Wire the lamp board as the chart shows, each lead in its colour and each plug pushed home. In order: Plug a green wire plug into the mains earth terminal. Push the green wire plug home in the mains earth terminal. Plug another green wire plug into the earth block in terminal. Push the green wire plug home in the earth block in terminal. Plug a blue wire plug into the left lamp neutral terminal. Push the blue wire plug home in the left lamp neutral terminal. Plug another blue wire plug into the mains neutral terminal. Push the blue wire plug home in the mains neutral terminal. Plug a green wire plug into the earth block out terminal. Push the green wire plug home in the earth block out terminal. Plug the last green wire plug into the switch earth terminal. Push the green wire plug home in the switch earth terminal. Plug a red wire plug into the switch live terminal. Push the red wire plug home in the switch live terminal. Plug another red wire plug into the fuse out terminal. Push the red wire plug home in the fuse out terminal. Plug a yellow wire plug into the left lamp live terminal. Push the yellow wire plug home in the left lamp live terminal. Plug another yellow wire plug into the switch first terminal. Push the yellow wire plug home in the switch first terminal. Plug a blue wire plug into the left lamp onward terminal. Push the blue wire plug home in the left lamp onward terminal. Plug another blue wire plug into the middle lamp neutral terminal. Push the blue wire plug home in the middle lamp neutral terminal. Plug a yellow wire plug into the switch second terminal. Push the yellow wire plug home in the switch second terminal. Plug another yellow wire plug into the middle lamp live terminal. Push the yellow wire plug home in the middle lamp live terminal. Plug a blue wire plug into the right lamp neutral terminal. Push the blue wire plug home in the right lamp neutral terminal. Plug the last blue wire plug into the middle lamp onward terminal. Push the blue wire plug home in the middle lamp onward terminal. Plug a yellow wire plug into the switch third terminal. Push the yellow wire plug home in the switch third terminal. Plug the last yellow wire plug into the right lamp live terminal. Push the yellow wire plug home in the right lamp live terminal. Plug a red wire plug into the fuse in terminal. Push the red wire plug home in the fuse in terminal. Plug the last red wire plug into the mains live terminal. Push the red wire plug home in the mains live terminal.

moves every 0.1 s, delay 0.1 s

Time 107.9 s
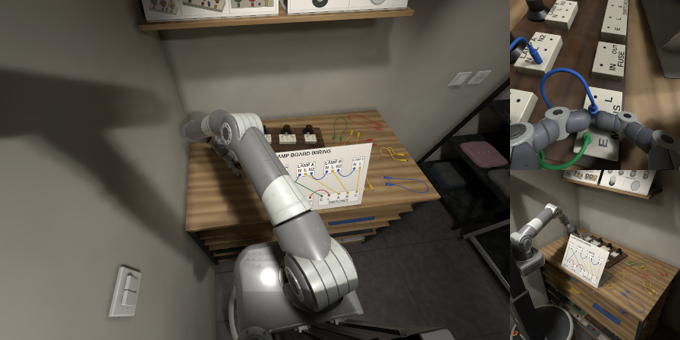C555 R484706419572568511515500401004t500482658i530626656m500510660r470626655e492603354 E491555

hold
hold
R500501500
hold
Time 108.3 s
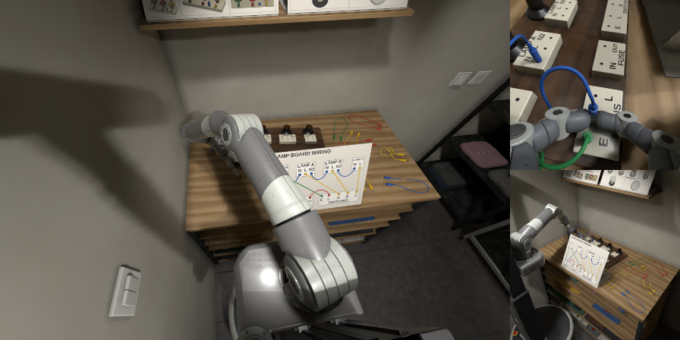C555 R484706419572568511515500401004t500482658i530626656m500510660r470626655e491604354 E491555

Rt500503499m500495498
R500500500t500501499m500498499
R500499500t500499500m500501500
Rt500498500m500502500
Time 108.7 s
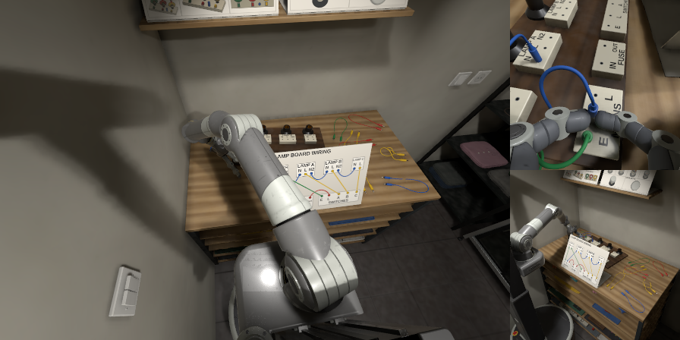C555 R483707419572568511515500401004t500482658i530626656m500510660r470626655e491604354 E491555

Rt500496500m500504500
Rt500498500m500506500r500499501
Rt500501500i500499501
hold
R501499500r500499501
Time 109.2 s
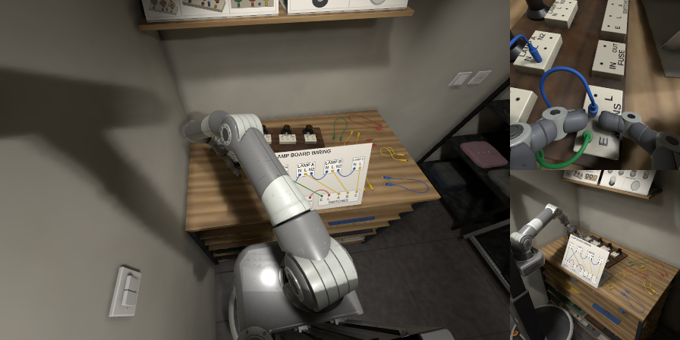C555 R483706419572568511515500401012t500480658i530625656m500516660r470626656e491604354 E491555

R503493501501500496500
R504486501501500492500
R503486501501500491500
R503488501501500492500
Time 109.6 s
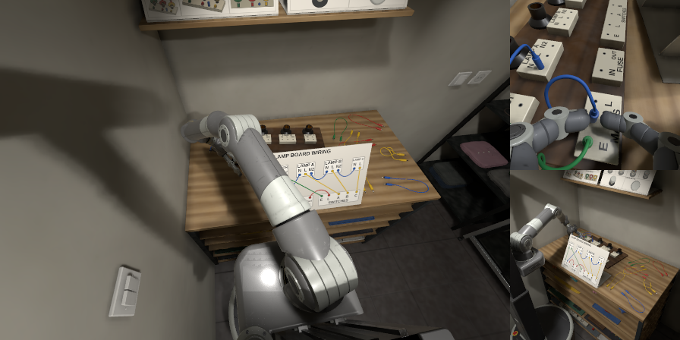C555 R485703420576564512515500401011t500482658i530625657m500516660r470625657e489604353 E491555

R503494501501500495500
R501498500
hold
R500500500
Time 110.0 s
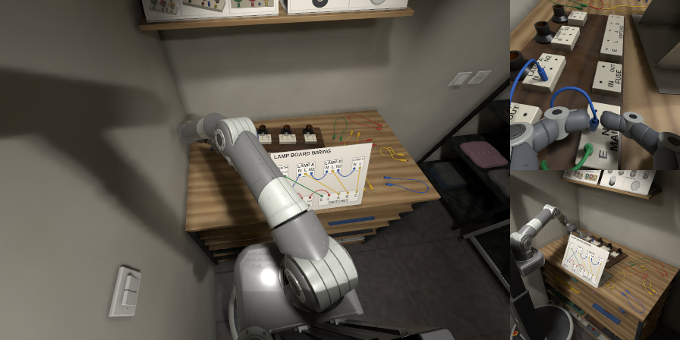C555 R486700420581558513515501401011t500482658i530625657m500516660r470625657e487606352 E491555

Rt500504500m500496500
Rt500505500m500495500
Rm500495500
Rt500504500m500495500
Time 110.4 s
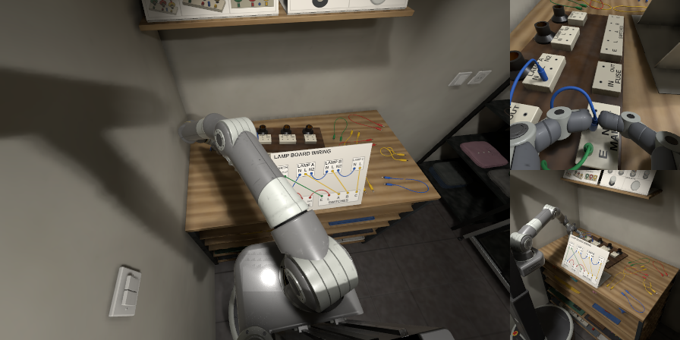C555 R486700420581558513515501401005t500485658i530625657m500513660r470625657e487606352 E491555

Rt500499500m500498500
Rt500503497i500497502m500493496r500497502
Rt500507495i500493506m500488493r500494505
Rt500508495i500493506m500488492r500493506
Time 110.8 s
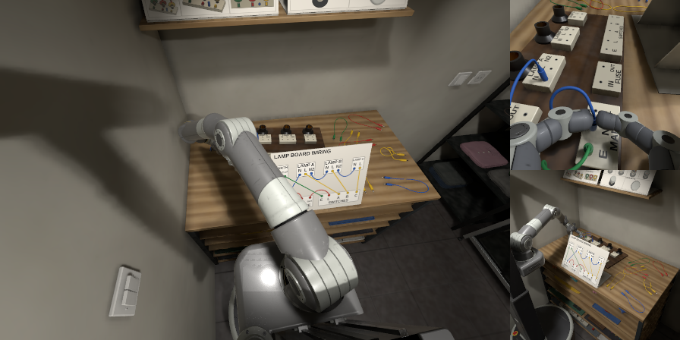C555 R486700420581558513515501401001t500486658i530623658m500510660r470623658e487606352 E491555

Rt500506497i500492506m500491495r500492506
R500502500i500492506r500492506
R500505500i500492506r500492506
R500507500t500506497i500492505m500490495r500492505
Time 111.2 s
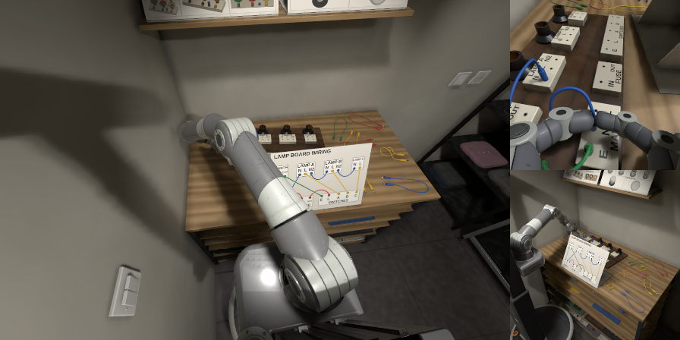C555 R485700420581558513515501401000t500486657i530614666m500510660r470614665e487606352 E491555

R500507500t500508496i500492505m500488493r500492505e503509504
R500507499t500509495i500492505m500486492r500492505e506508505
R501508499t500510495i500492505m500484491r500492505e505507504
R501508499t500511494i500492504m500483489r500492505
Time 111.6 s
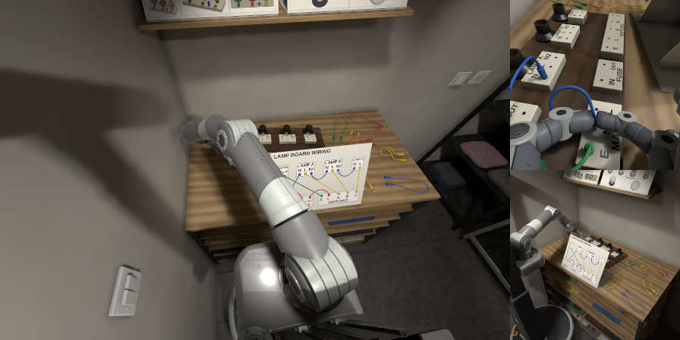C555 R485702421581558513515501401000t500487657i530603673m500510659r470604672e488609353 E491555

R501507499t500512493i500495502m500481488r500494503
Ri500497501
Ri500496501
Rr500498501
hold
Rt500512494i500500501r500498501
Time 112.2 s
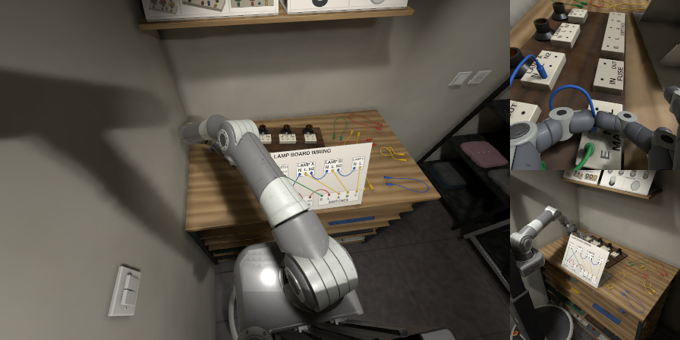C555 R486702421581558513515501401000t500487657i530594676m500510659r470596676e489609353 E491555

R500503499t500503502i500508497m500492499r500506497
R499499499499501501500t500480515i500520489m500513510r500517490
R494493498498501505500t500467518i500526483m500538518r500527482
R489487498498500511500t500460516i500522485m500540515
R486476498498500515500t500472507i500513490m500531508r500514489
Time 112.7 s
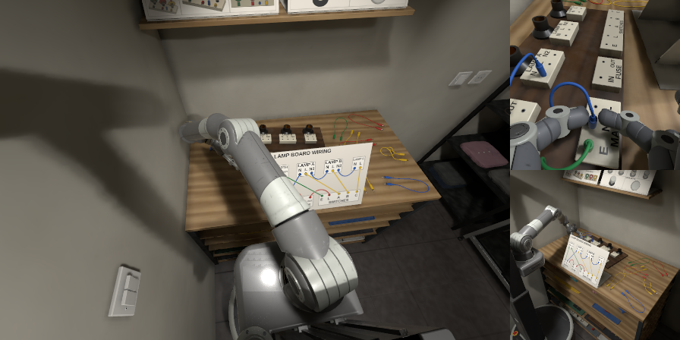C555 R485701420579560511514500401024t500474669i530611667m500521670r470611668e490606353 E491555

R486468498498500517500t500485502m500513502
R487459498498500520500i500502498
R490452498499500524500
R494448496501499527500e559438490
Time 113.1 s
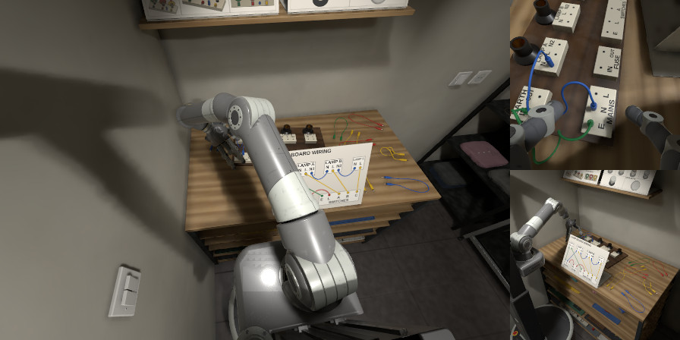C555 R478688419561579510515501401082t500446677i530624658m500551678r470624657e501587353 E491555

R498447494502498528500
R509449490501492521500
R520452484499484511500
R527457480497477503500
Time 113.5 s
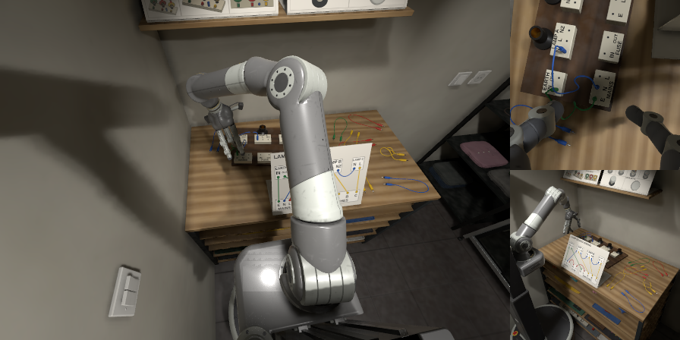C555 R477666416528595515519510402082t500447676i530625657m500552678r470625657e525562346 E491555

R531462479496471498500e542470470
R533467480496468497500
R533469481497469496500
R531470481498472496500
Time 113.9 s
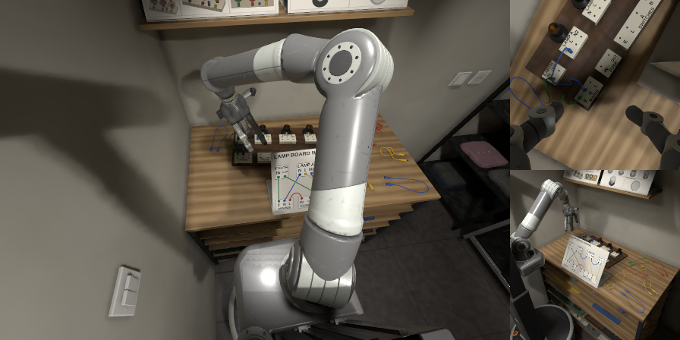C555 R491647406519596523563506422082t500447676i530625657m500552678r470625657e548543327 E491555

R528472481498475497500e524478462
R525475483498479497500
R523478486498484498500
R517485490499490498500
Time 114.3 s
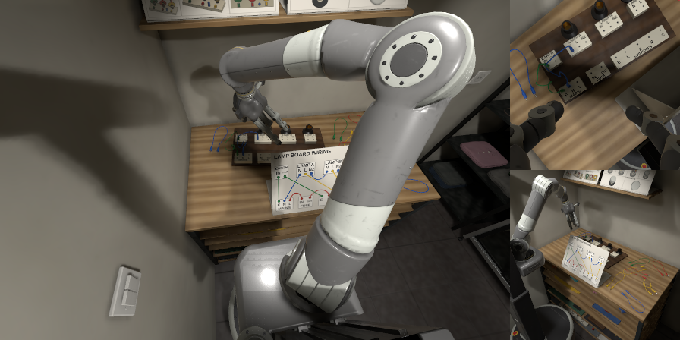C555 R502636400515595527585502447082t500447676i530625657m500552678r470625657e556537314 E491555

R508494496499496499500
hold
hold
R500500500500500500500
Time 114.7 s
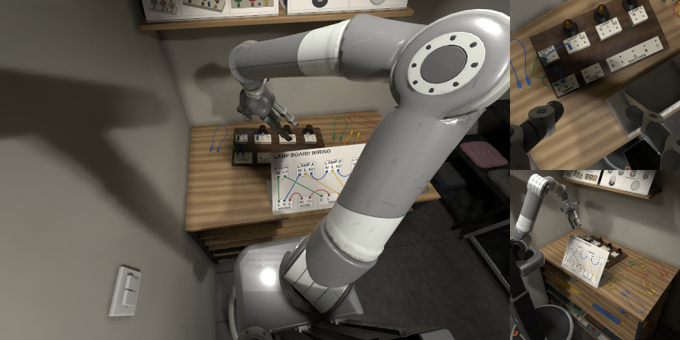C555 R506633397514595528589500455082t500447676i530625657m500552678r470625657e559534309 E491555

hold
hold
B500500498
B500500492
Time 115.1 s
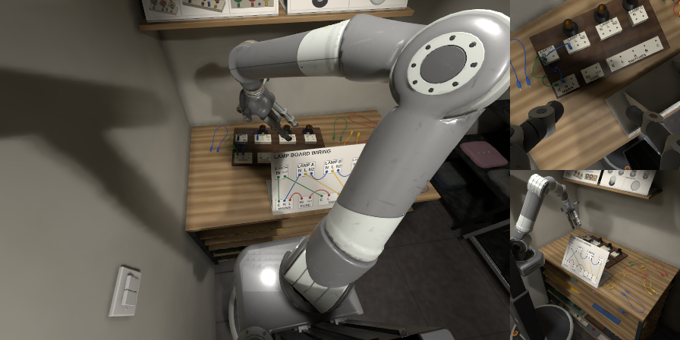C555 R506633397514595528589500455082t500447676i530625657m500552678r470625657e559534309 E491555

B500500484
B500500476
R501500500 B500500468
R501500500 B500500460
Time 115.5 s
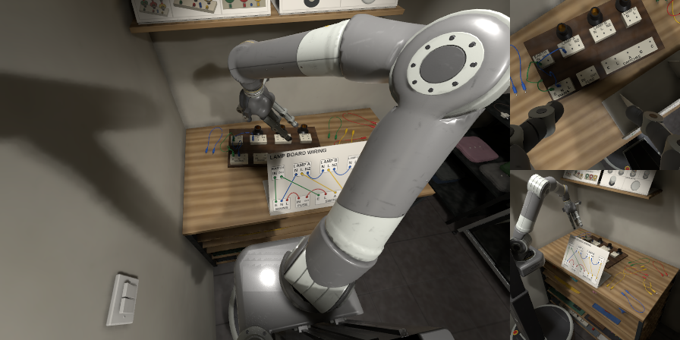C555 R506633397514595528589500455082t500447676i530625657m500552678r470625657e559534309 E491555

R501500500 B500500453
B500500447
R501500500 B500500441
B500500436
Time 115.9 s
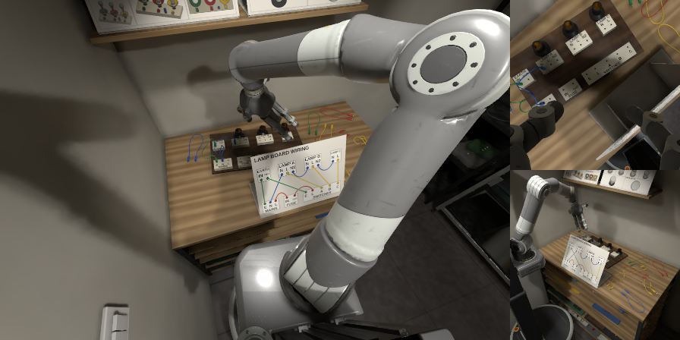C555 R506633397514595528589500455082t500447676i530625657m500552678r470625657e559534308 E491555

R501500500 B500500431
B500500427
B500500423
B500500421
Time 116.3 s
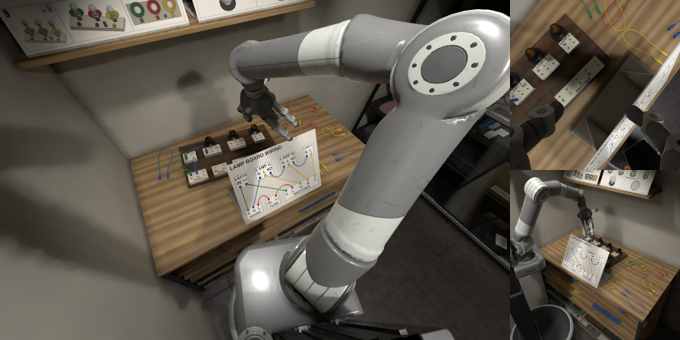C555 R507633397514595528589500455082t500447676i530625657m500552678r470625657e559534308 E491555

B500500420
B500500419
B500500419
B500500420
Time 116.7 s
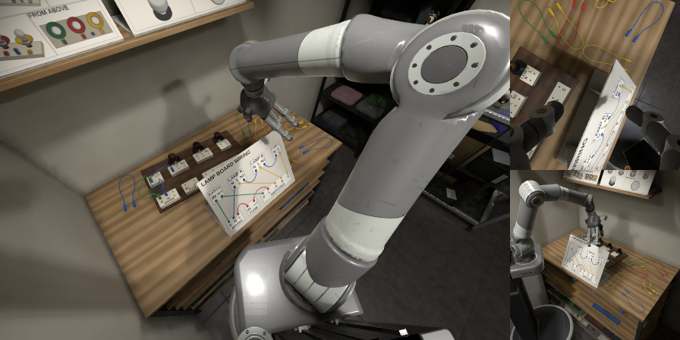C555 R507633397514595528589500455082t500447676i530625657m500552678r470625657e559534308 E491555

B500500422
B500500424
B500500428
B500500433
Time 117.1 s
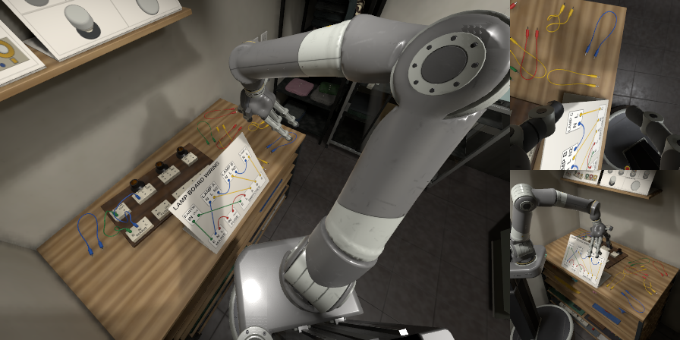C555 R507633397513595528589500455082t500447676i530625657m500552678r470625657e559534308 E491555

B500500438
B500500442
B500500449
B500500456
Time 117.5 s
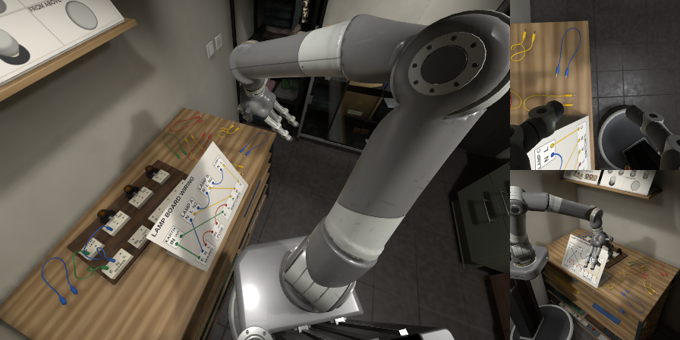C555 R507633397513595528589500455082t500447676i530625657m500552678r470625657e560534308 E491555

R499499500 B500500463
B500500470
R499500500 B500500479
B500500487
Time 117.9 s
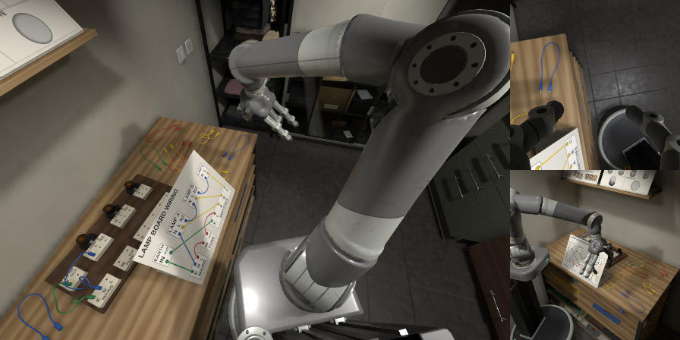C555 R507633397513595528589500455082t500447676i530625657m500552678r470625657e559534308 E491555

R499500499
B500500499
B500500499
B500500497
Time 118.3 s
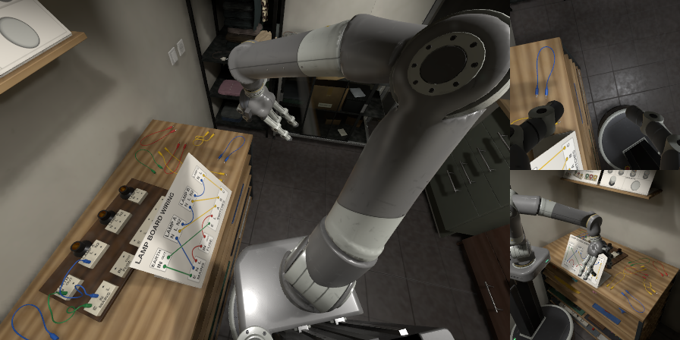C555 R506633397513595528589500455082t500447676i530625657m500552678r470625657e559534308 E491555

B500500495
B500500493
B500500491
B500500490
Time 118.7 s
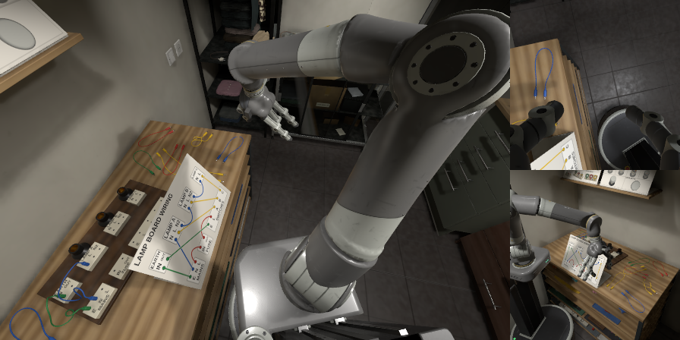C555 R506633397514595528589500455082t500447676i530625657m500552678r470625657e559534308 E491555

B500500490
B500500489
B500500487
B500500486
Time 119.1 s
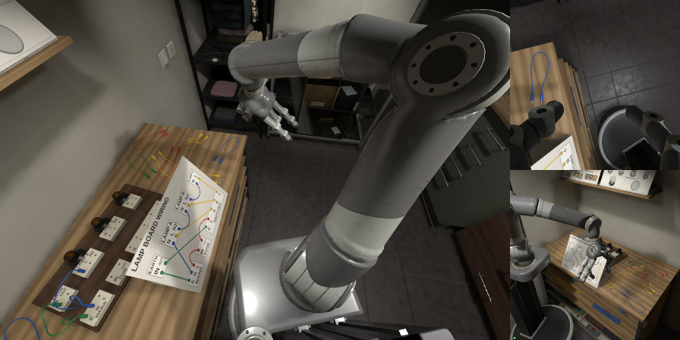C555 R506633397514595528589500455082t500447676i530625657m500552678r470625657e559534308 E491555

B500500485
B500500484
B500500484
B500500484
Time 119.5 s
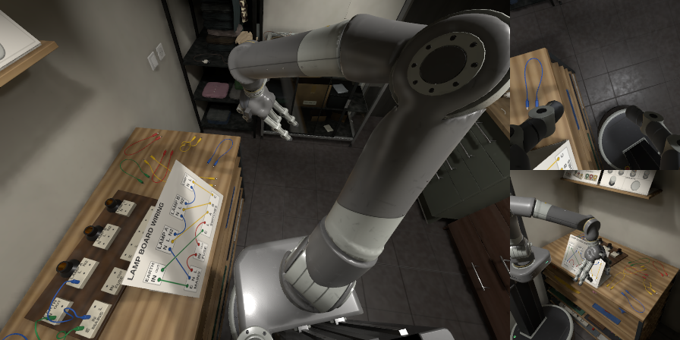C555 R506633397514595528589500455082t500447676i530625657m500552678r470625657e559534308 E491555

B500500483
B500500483
B500500483
B500500482
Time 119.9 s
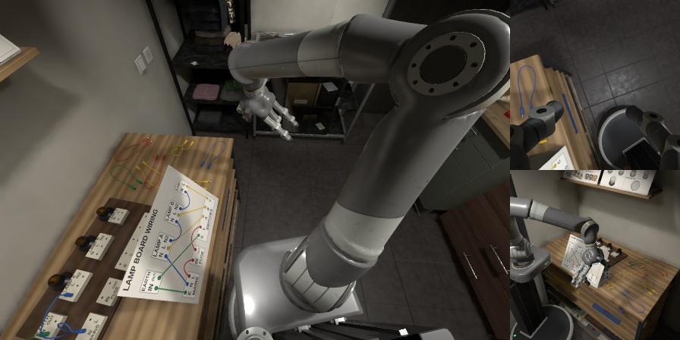C555 R506633397514595528589500455082t500447676i530625657m500552678r470625657e559534308 E491555

B500500482
B500500483
B500500484
B500500484
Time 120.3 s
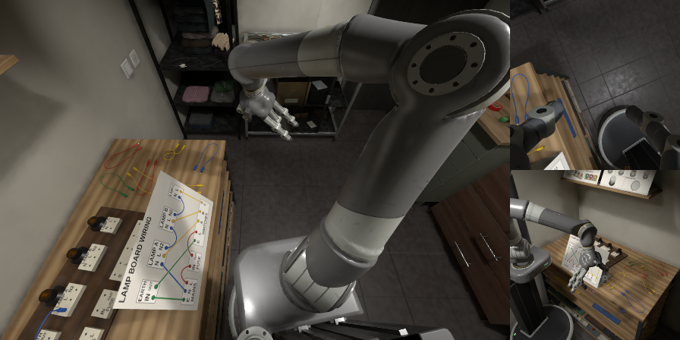C555 R506633397514595528589500455082t500447676i530625657m500552678r470625657e559534308 E491555

B500500485
B500500486
B500500486
B500500487
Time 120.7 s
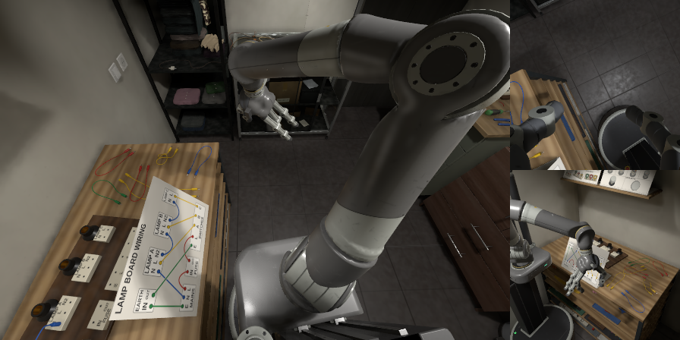C555 R506633397514595528589500455082t500447676i530625657m500552678r470625657e559534308 E491555

B500500489
B500500490
B500500491
B500500492
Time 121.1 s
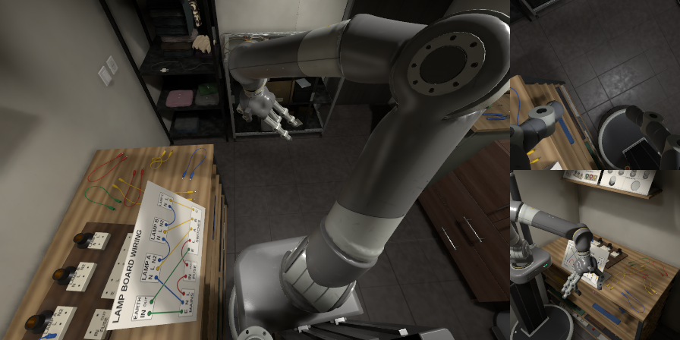C555 R506633397514595528589500455082t500447676i530625657m500552678r470625657e559534308 E491555

B500500494
B500500495
B500500496
hold
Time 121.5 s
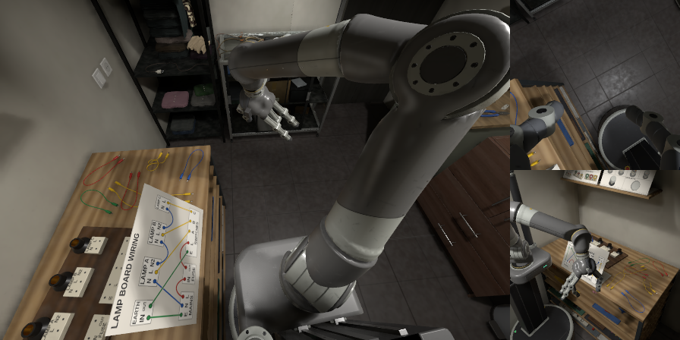C555 R506633397514595528589500455082t500447676i530625657m500552678r470625657e559534308 E491555

hold
hold
hold
hold
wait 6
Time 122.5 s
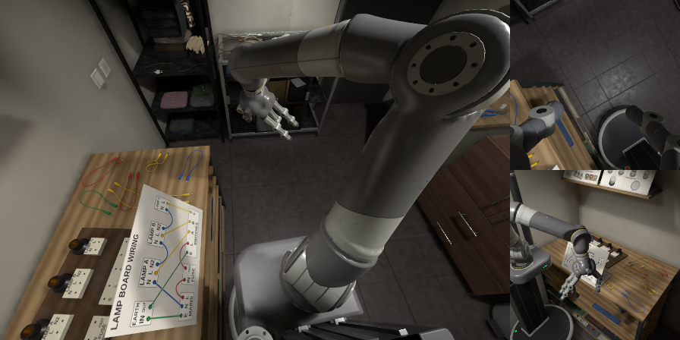C555 R506633397514595528589500455082t500447676i530625657m500552678r470625657e559534308 E491555

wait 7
B500500502
B499500510
B497500522
B495500534
R498499499 B493500545
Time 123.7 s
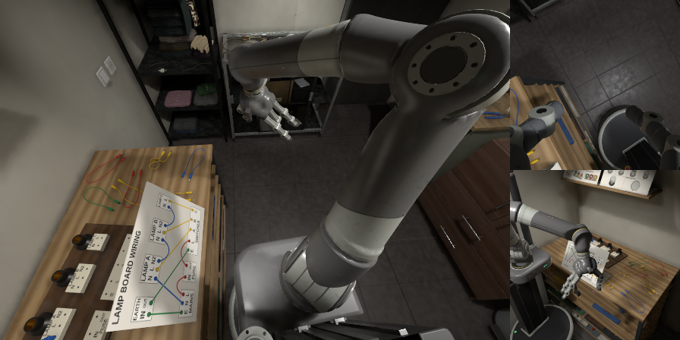C555 R506633397513595528589500455082t500447676i530625657m500552678r470625657e558534308 E491555

B491500554
B491500562
R500500499 B490499569
B489499573
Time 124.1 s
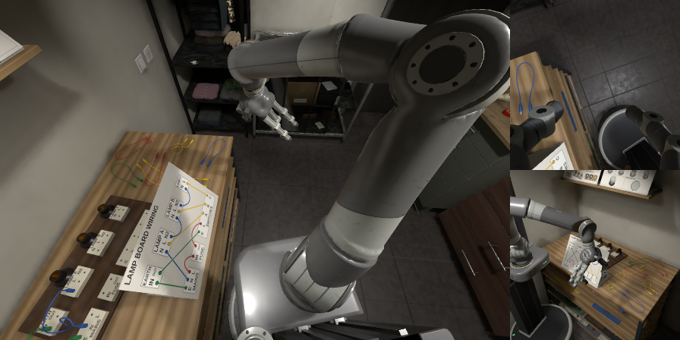C555 R506633397514595528589500455082t500447676i530625657m500552678r470625657e559534309 E491555

R499500499 B489499575
B489499575
B489499574
B489499570
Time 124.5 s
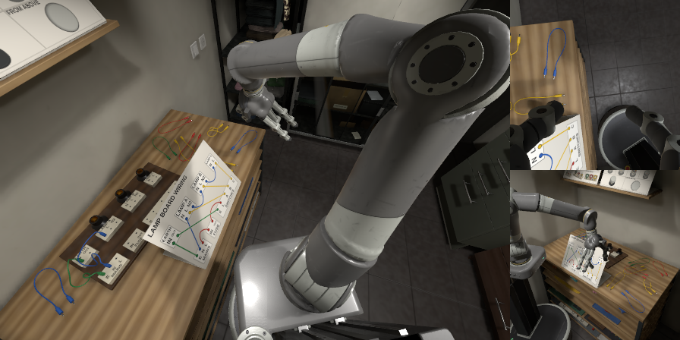C555 R506633397514595528589500455082t500447676i530625657m500552678r470625657e557534309 E491555

B490499565
B491500558
R501500501 B493500549
B494500539
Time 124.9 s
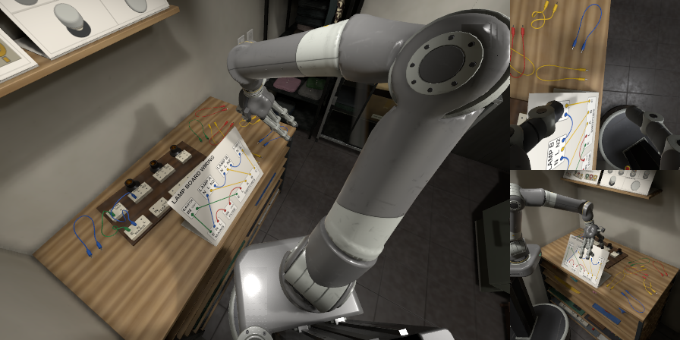C555 R506633397514595528589500455082t500447676i530625657m500552678r470625657e559534309 E491555

B496500528
R501500500 B498500516
R502500501 B499500504
B500500492
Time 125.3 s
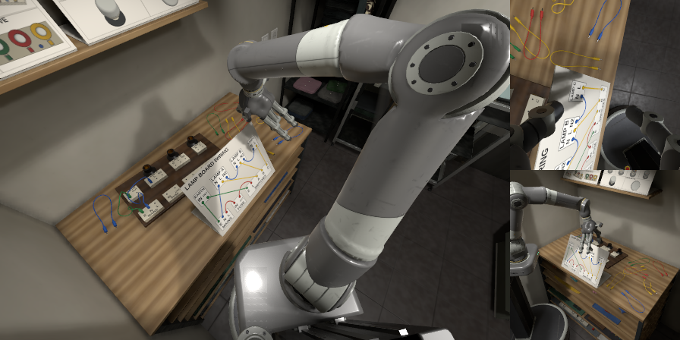C555 R506633397514595528589500455082t500447676i530625657m500552678r470625657e559534309 E491555

B500500480
B500500469
R501500500 B500500459
R502500500 B500500450
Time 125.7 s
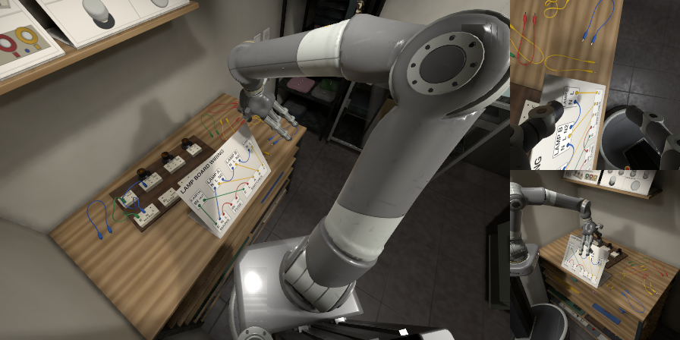C555 R506633397514595528589500455082t500447676i530625657m500552678r470625657e559534309 E491555

B500500443
B500500436
B500500430
R501500500 B500500426
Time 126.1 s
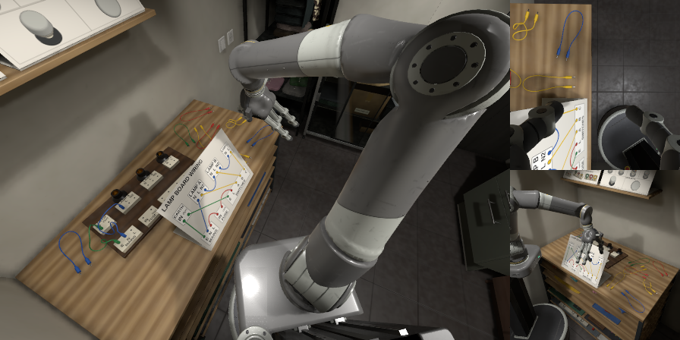C555 R507633397514595528589500455082t500447676i530625657m500552678r470625657e559534308 E491555

B500500424
B500500422
B500500423
B500500426
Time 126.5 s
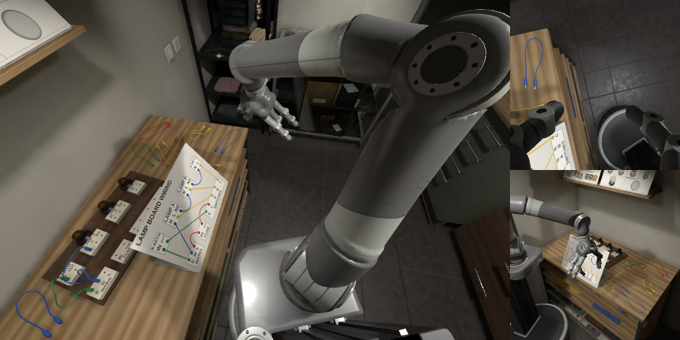C555 R507633397514595528589500455082t500447676i530625657m500552678r470625657e559534308 E491555

B500500429
B500500435
B500500442
B500500449
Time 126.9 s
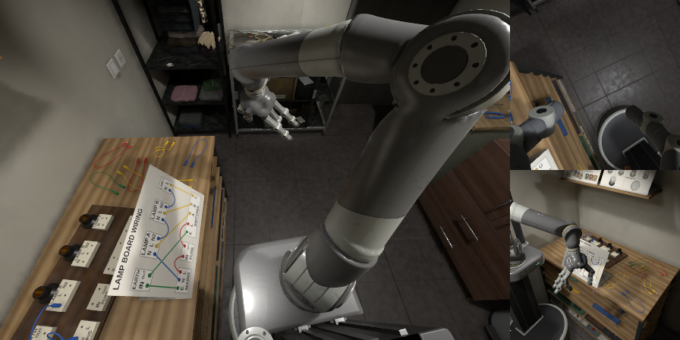C555 R507633397513595528589500455082t500447676i530625657m500552678r470625657e560534308 E491555

B500500459
R499500500 B500500469
B500500479
R499500499 B500500490
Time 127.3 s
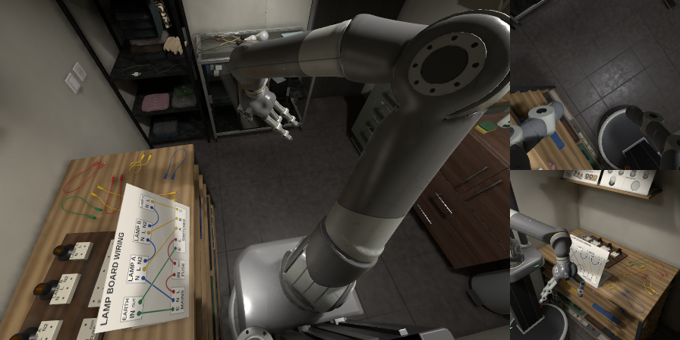C555 R507633397513595528589500455082t500447676i530625657m500552678r470625657e559534308 E491555

R498500499 B505500498
B516500500
B530500500
B543500501
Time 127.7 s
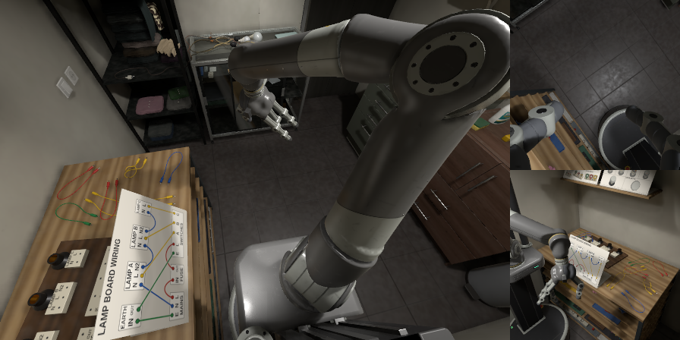C555 R506632397513595528589501455082t500447676i530625657m500552678r470625657e559534310 E491555

B552500501
R500500501 B557500500
B558500500
B556500500
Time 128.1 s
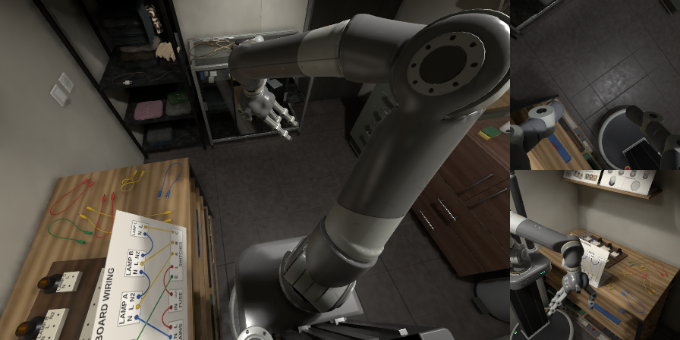C555 R506633397514595528589500455082t500447676i530625657m500552678r470625657e558534311 E491555

B550500500
B539500500
B526500500
B513500500
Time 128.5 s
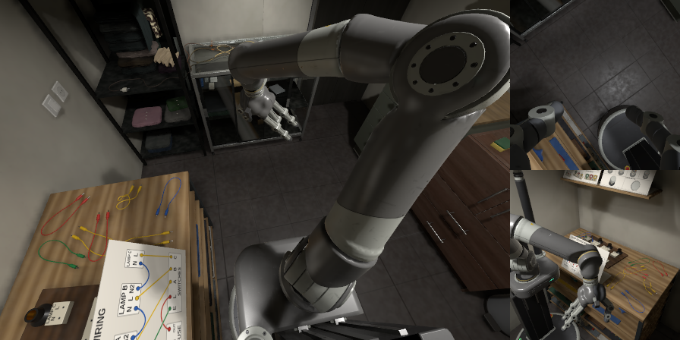C555 R506633397514595527589500455082t500447676i530625657m500552678r470625657e559534307 E491555

B503500503
B500500508
B500500515
B501500522
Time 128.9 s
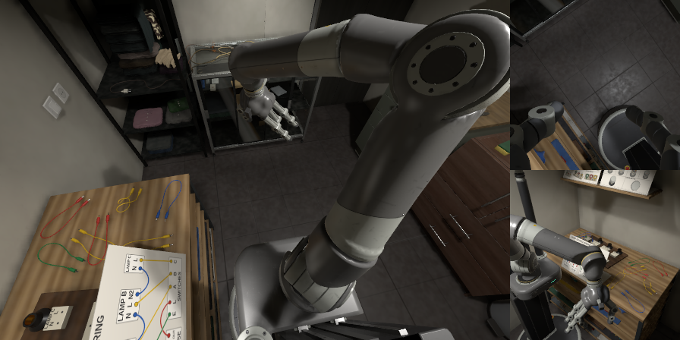C555 R506632397513595528589500455082t500447676i530625657m500552678r470625657e558534309 E491555

B501500528
R499500499 B502500534
B502500540
B503500546
